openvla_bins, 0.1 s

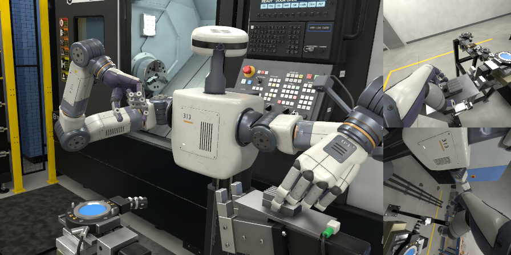R -160 -28 918, 19 90 -39, 93 -3 38, 32, tips 15 14 124, 15 79 125, 6 44 74, -10 40 66, -22 39 59. L 158 120 563, -38 79 49, 67 -13 73, 33, tips 15 -13 124, 16 -80 126, 6 -43 72, -10 -40 62, -22 -40 57. Camera 830, 5 -97 -24

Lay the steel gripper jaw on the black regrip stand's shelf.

128 128 128 128 128 128 86 128 128 128 128 128 128 128 128 128 128 128 128 128 128 128 128 122 127 128 128 128 99 128 129 128 128 127 128 128 128 129 128 128 128 128 128 128
